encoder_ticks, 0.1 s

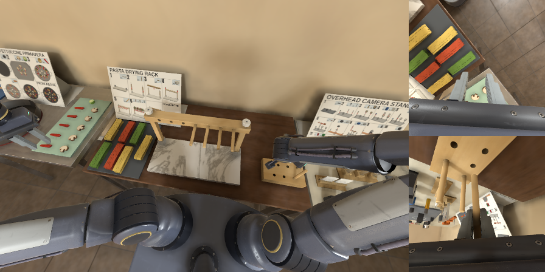R joints 7 18 12 136 -97 59 133, 386 -331 165, 38 -59 -71, 80 59 -6, 11. L joints -58 -43 -65 82 118 -105 -159, 212 599 303, 0 0 -100, -72 69 0, 30. Torso joints 530. Base. Camera 41 12 732, 55 9 -83, 16 -99 0
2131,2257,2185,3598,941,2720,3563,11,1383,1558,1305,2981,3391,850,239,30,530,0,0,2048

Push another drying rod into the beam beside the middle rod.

2063,2191,2242,3606,1071,2743,3388,0,1383,1558,1305,2980,3391,850,239,30,530,0,0,2048
